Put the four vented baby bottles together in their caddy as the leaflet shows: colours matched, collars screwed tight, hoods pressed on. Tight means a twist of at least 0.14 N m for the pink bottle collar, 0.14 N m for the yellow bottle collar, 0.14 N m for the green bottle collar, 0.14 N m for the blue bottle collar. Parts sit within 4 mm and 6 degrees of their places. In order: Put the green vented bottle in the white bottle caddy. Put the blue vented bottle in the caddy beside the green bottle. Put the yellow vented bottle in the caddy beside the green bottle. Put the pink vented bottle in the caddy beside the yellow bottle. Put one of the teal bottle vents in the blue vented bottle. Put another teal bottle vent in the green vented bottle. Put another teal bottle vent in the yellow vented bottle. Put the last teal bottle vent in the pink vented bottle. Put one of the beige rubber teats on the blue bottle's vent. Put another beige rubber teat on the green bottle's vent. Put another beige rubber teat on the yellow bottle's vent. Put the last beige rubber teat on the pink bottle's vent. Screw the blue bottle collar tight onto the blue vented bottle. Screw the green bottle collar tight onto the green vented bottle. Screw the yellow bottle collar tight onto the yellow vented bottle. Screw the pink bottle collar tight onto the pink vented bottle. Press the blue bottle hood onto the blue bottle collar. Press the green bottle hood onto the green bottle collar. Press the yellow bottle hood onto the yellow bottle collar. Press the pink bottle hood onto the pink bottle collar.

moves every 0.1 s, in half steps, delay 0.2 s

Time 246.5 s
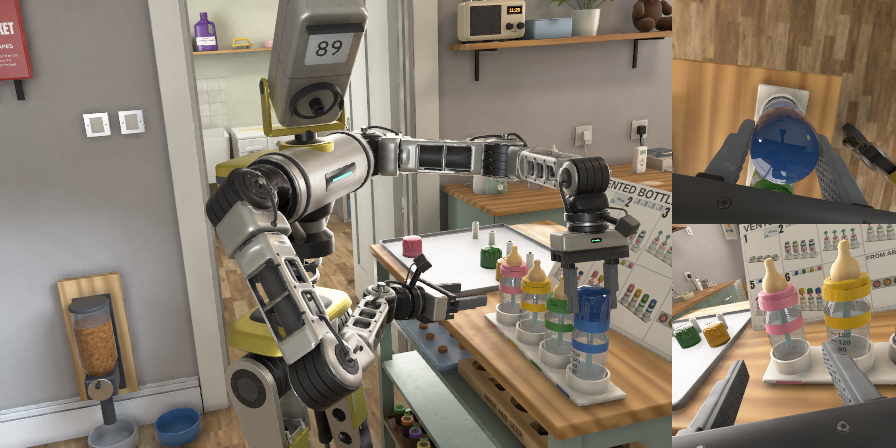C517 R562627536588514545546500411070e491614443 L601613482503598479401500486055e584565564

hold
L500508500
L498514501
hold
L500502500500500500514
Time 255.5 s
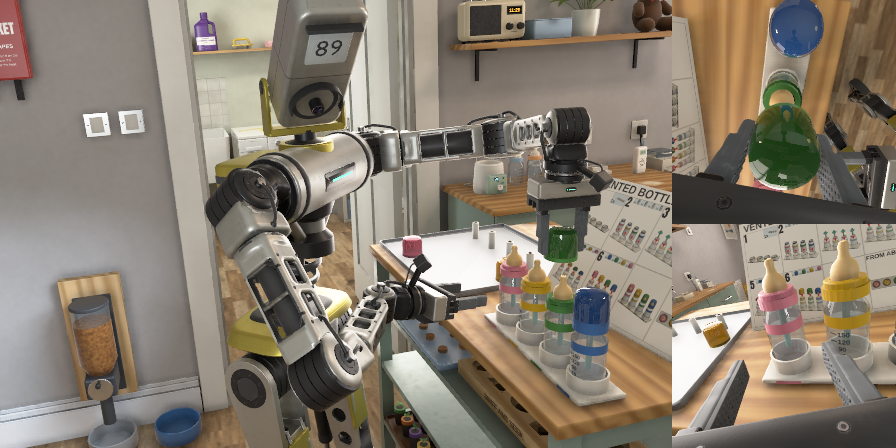C517 R562627536588514545546500411070e491614443 L595597505500600501401500486055e586556575

hold
hold
L504522501
L506544500
L504554501
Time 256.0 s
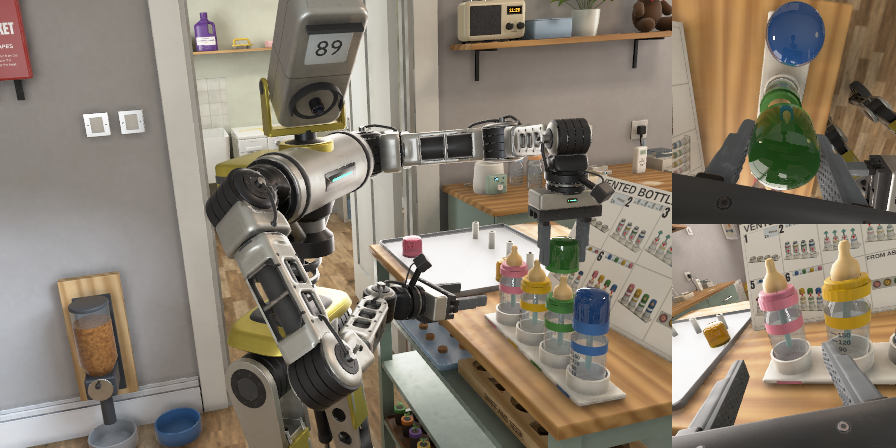C517 R562627536588514546546500411070e491614443 L595600504500600500401500486055e586558574

L501550502
L501536502
L501524502
L502514501
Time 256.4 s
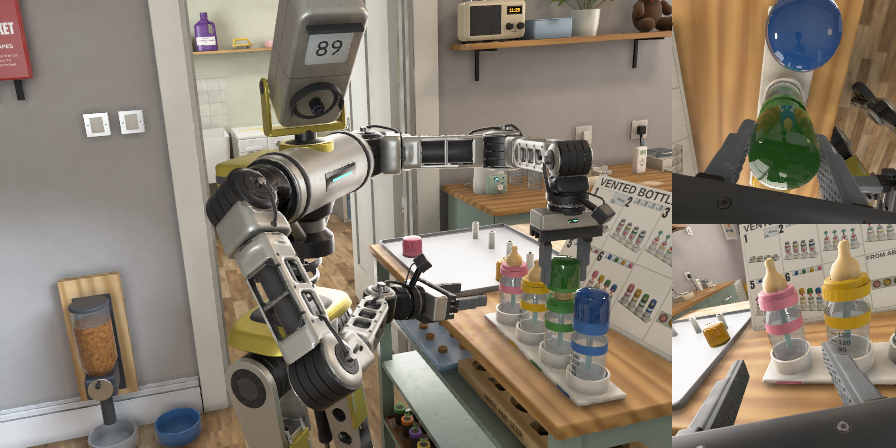C517 R562627536588514545546500411070e491614443 L596609504500600500401500486055e586563575

L502512501
L502512499
L499512498
L499512498
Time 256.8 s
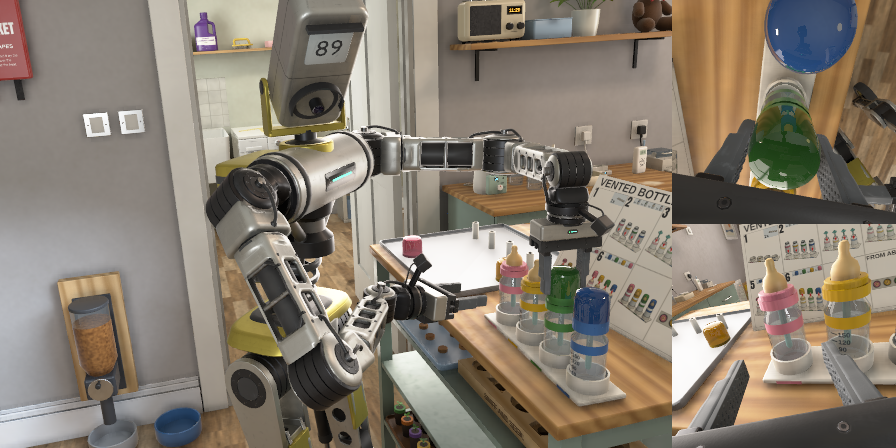C517 R562627536588514545546500411070e491614443 L596614504500600500401500486055e586565575

L499512498
L499512498
hold
L502512499
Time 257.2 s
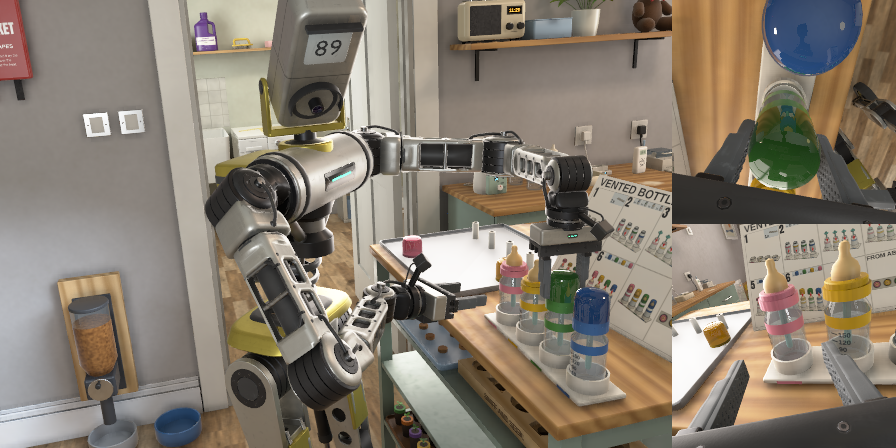C517 R562627536588514545546500411070e491614443 L596616504500600500401500486055e586566575

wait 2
L502506499
L502498499e501492502
L502492499e501490502
L502486499e501490502
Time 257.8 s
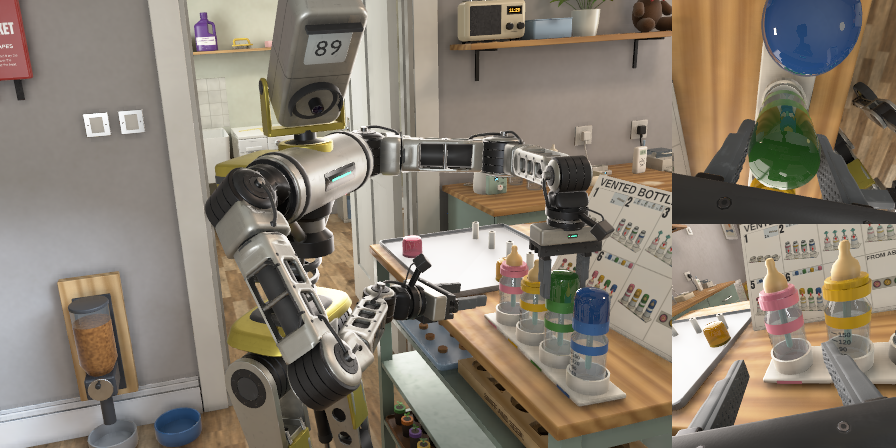C517 R562627536588514545546500411070e491614443 L596616504499600500401500486055e586566575

hold
hold
hold
L502504499
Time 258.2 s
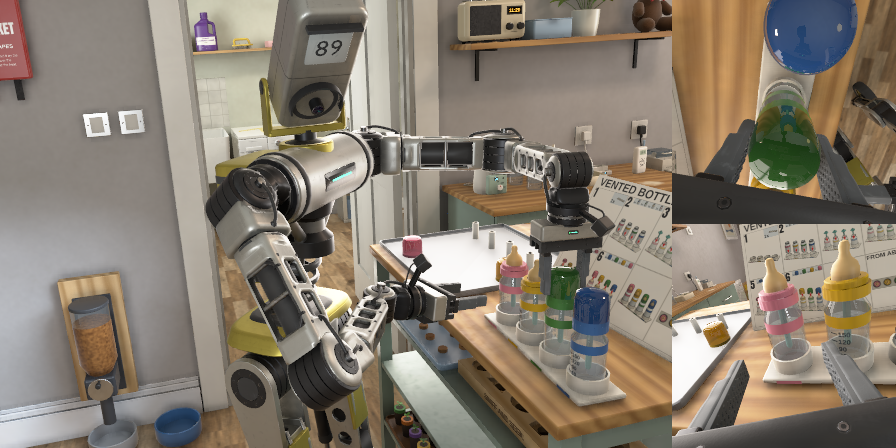C517 R562627536588514545546500411070e491614443 L596614504499600500401499486055e586564575

L502510499
hold
L501504498499500498514
hold
hold
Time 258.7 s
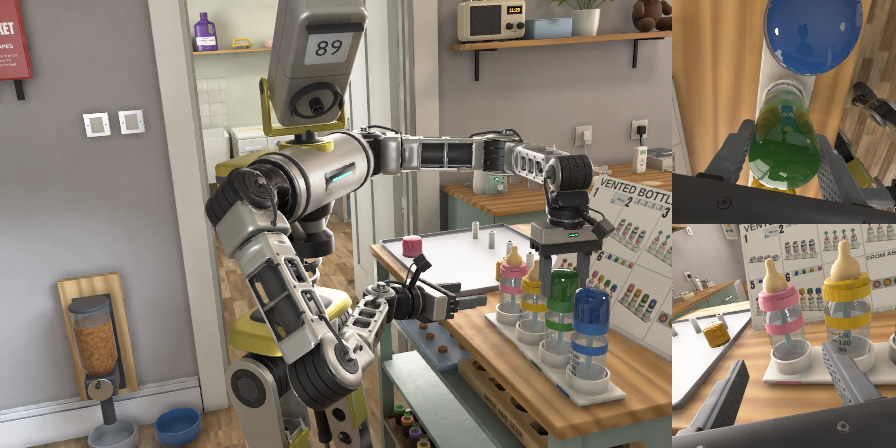C517 R562627536588514545546500411070e491614443 L596616504499600501401499486055e586564575

hold
L499494502
L500470500
L500438500
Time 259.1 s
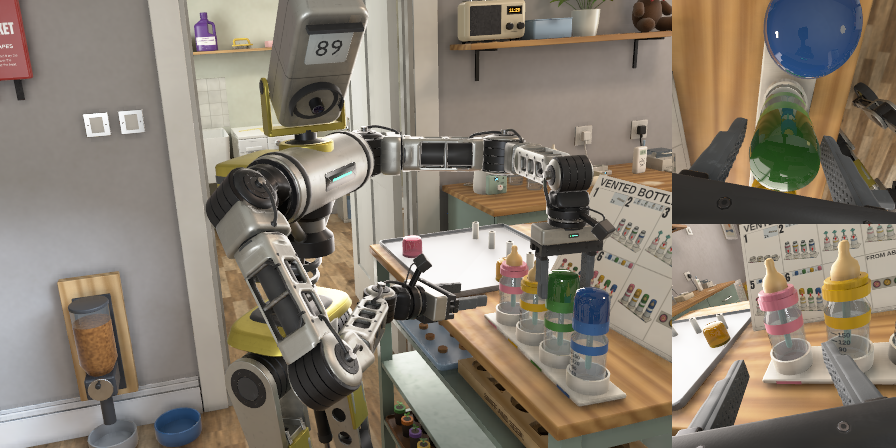C517 R562627536588514545546500411070e491614443 L596616504500600500401500486069e586564575

L499412511
L499404527
L501424556500498500500
L502454582500496500505e500474575
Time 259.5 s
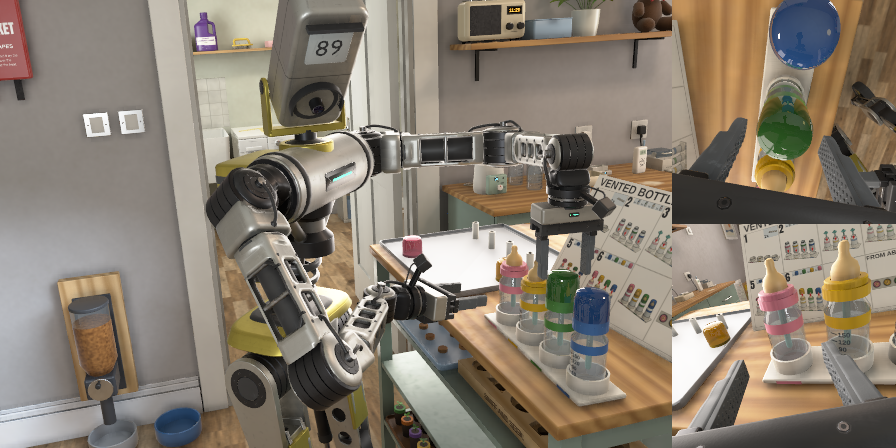C517 R562627536588514546546500411070e491614443 L596604505500600500401500486069e586559575

L505490600e496490597
L507514606501498502500
L503526607501496502500
L501528608
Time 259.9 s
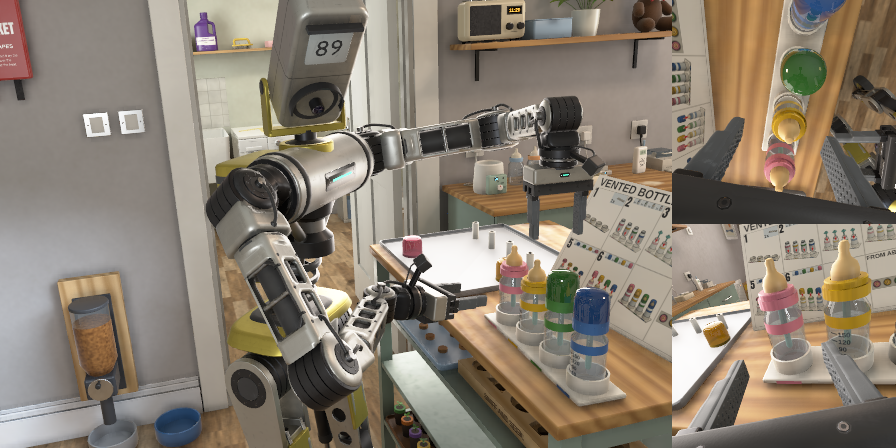C517 R562627536588514546546500411070e491614443 L597593521501600500401501484074e586554590

L499528608502498499500
L501528610502498501500
L501530610501496502500
L504532611500496500500
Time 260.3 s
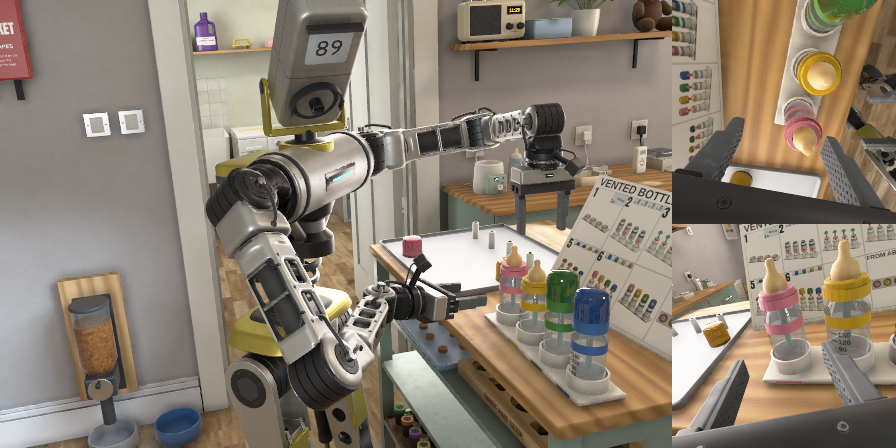C517 R562627536588514546546500411070e491614443 L597598541500600500402500482074e581558613

L503534609
L501538608502498499500
L502540603501496502500
L501542599501496502500
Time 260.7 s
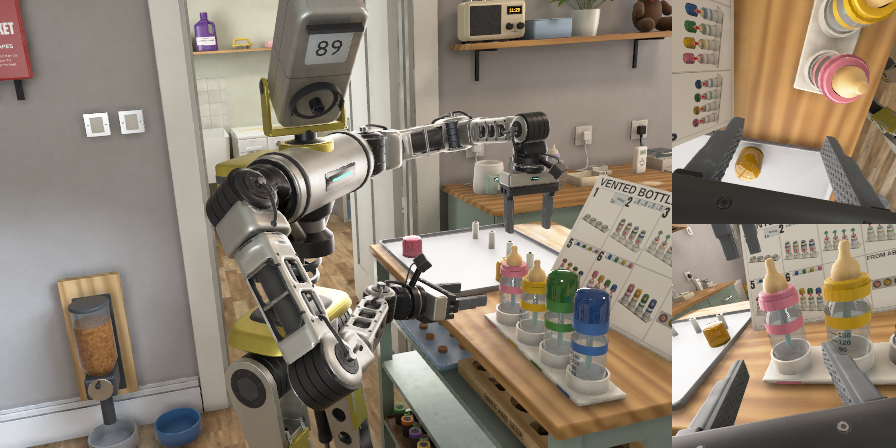C517 R562627536588514546546500411070e491614443 L598606568500600500402500480074e568561633

L500544598500496500500
L500546598
L503552593502496499500
L502560581
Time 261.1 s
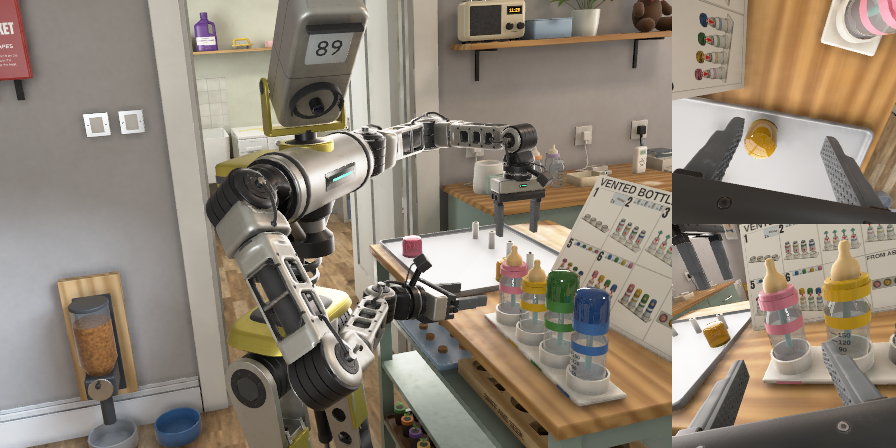C517 R562627536588514546546500411070e491614443 L598615590500600500403500477074e553561646

L502562553
L502556529
L503534512
hold
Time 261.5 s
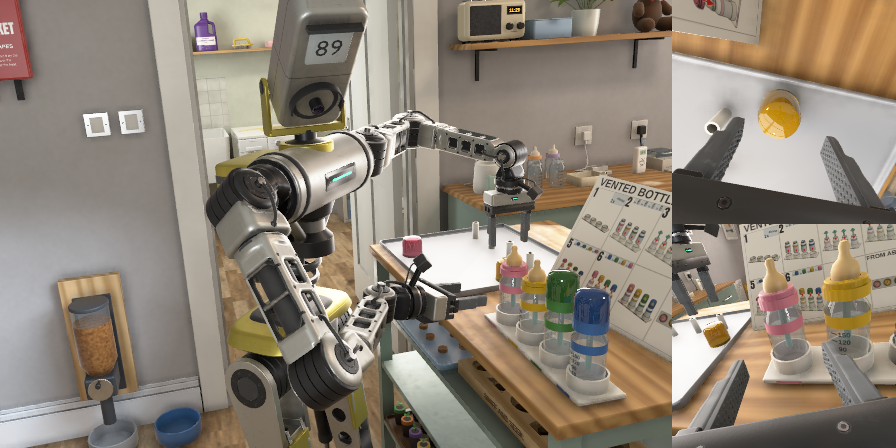C517 R562627536588514546546500411070e491614443 L598627606500600500403500476074e543560651

hold
L499500498
L500504500
L500526500
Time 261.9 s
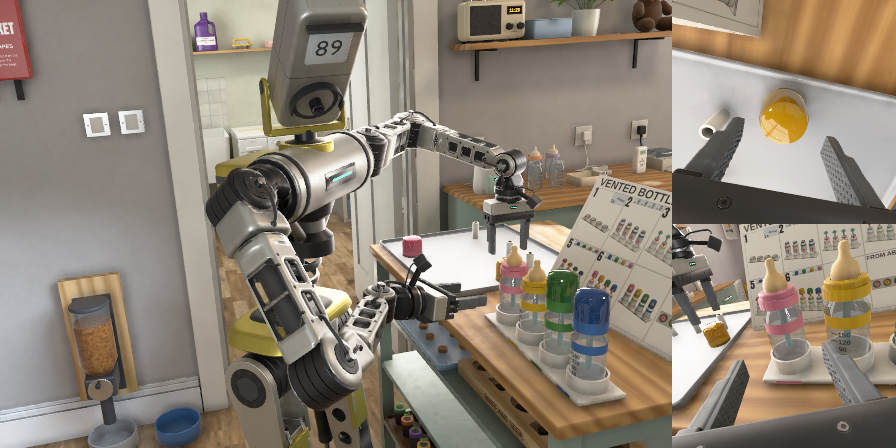C517 R562627536588514545546500411070e491614443 L599632608500600500403500476074e543560651

L502548499
L502560499
L502558499
L500544500
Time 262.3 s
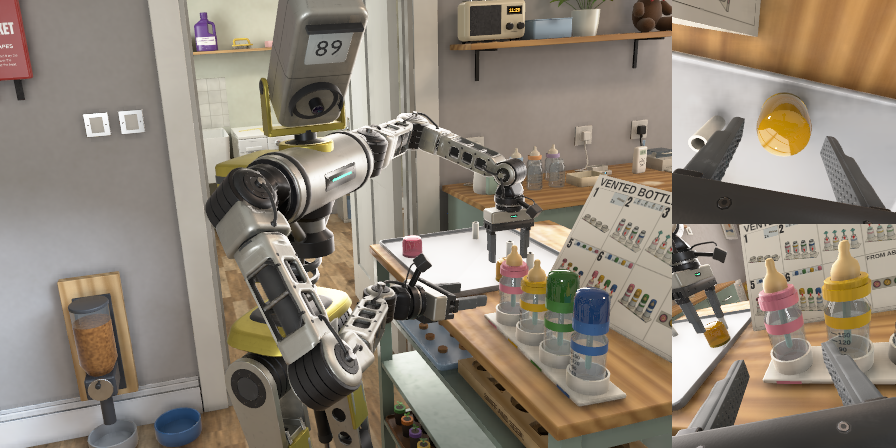C517 R562627536588514545546500411070e491614443 L599639608500600501403500476074e545561651

L498530501
L500516500
hold
hold
